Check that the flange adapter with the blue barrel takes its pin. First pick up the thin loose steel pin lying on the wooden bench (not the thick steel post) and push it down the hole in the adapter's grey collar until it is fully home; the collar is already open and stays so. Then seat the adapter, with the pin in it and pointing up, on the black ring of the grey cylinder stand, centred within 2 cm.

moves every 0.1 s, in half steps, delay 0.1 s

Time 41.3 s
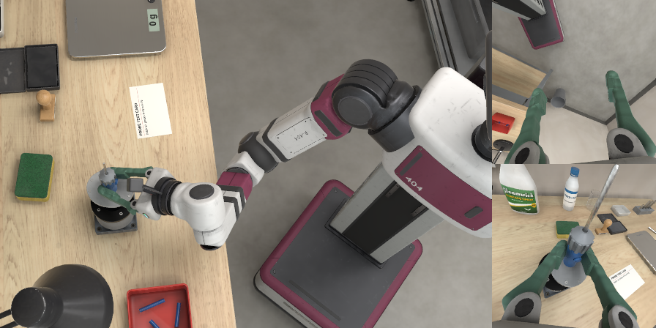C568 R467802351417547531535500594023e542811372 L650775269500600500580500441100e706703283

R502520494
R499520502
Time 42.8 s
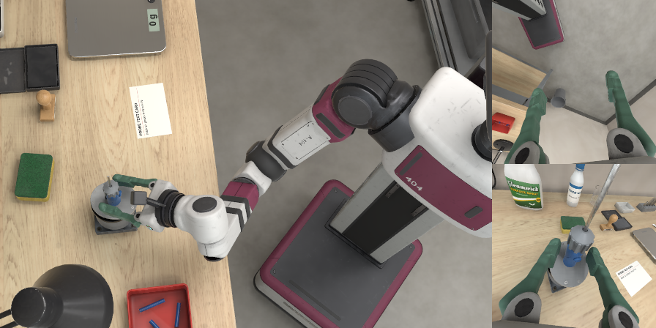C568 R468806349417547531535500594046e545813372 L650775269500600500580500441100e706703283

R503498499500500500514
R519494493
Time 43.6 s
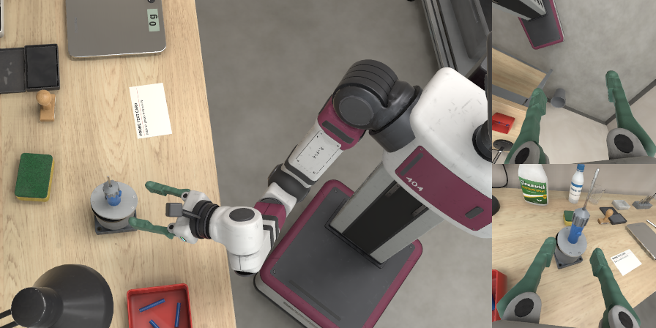C568 R485801342417547530535500594060e558816361 L651775269500600500580500441100e706703283

hold
R497500501
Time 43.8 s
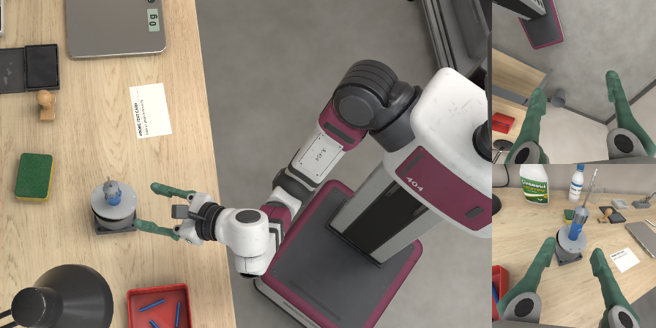C568 R486801342417547530535500594060e559816360 L650775269500600500580500441100e706703283

hold
hold
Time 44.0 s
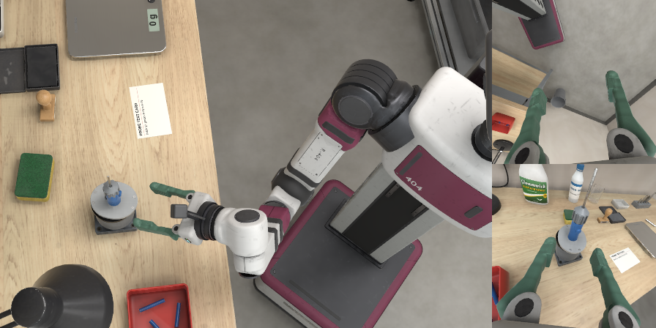C568 R486801343417547531535500594060e558816360 L650775269500600500580500441100e706703283

hold
hold
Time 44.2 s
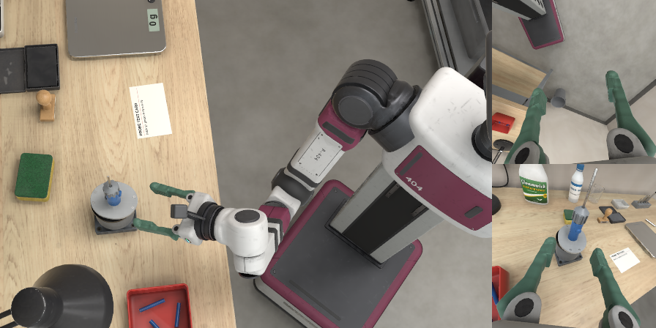C568 R486801342417547531535500594060e558816360 L650775269500600500580500441100e706703283

hold
hold
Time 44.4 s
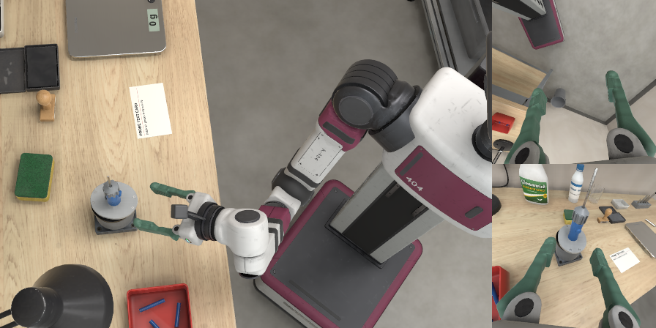C568 R486801342417547531535500594060e558816360 L650775269500600500580500441100e706703283

hold
hold
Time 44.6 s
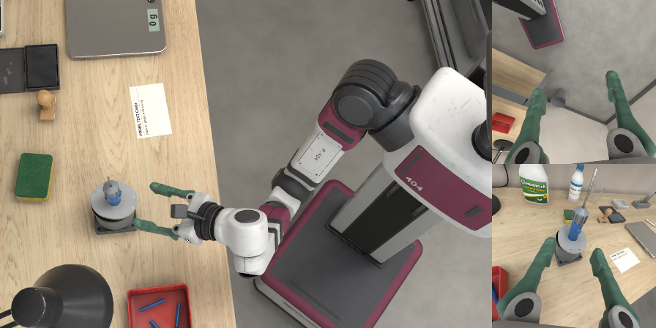C568 R486801342417547531535500594060e558816360 L650775269500600500580500441100e706703283

hold
hold
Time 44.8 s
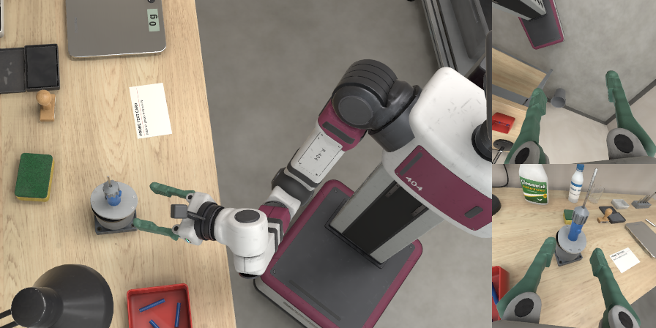C568 R486801342417547531535500594060e558816360 L650775269500600500580500441100e706703283

hold
hold
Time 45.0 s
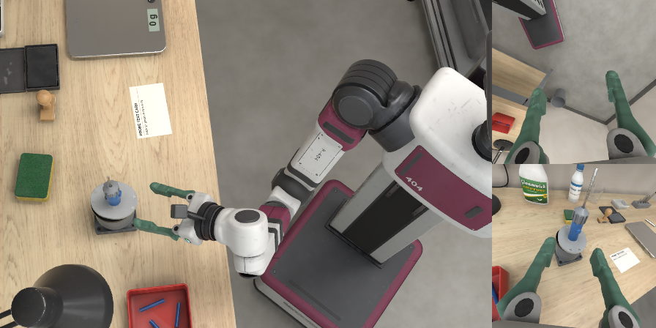C568 R486801342417547531535500594060e558816360 L650775269500600500580500441100e706703283

done
